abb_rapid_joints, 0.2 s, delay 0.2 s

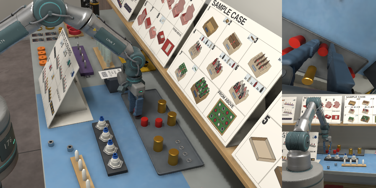R joints -18 53 80 0 48 -12, 651 200 29, -1 -1 -100, -50 87 0, 29. Torso joints 167. Base. Camera 713 -993 881, -2 84 -54, 100 4 2
MoveAbsJ [-18.0,53.2,79.5,-0.4,47.5,-11.7], vmax, fine, tool0;
g_MoveTo 29.0;
Set_torso [166.6];
Set_base [0.0,0.0,0.0];

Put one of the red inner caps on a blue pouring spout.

MoveAbsJ [-16.5,47.6,84.2,-0.6,48.3,-19.8], vmax, fine, tool0;
g_MoveTo 0.0;
Set_base [0.2,0.0,0.0];
